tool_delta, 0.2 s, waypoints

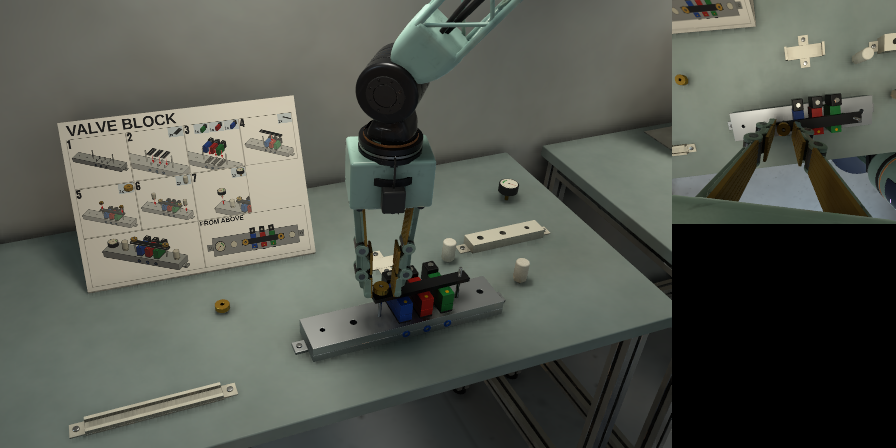R 82 714 849, 0 100 0, 100 0 8, 33. Camera 823, 1 58 81, 100 -1 0

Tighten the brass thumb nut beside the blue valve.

R500500500500500460500
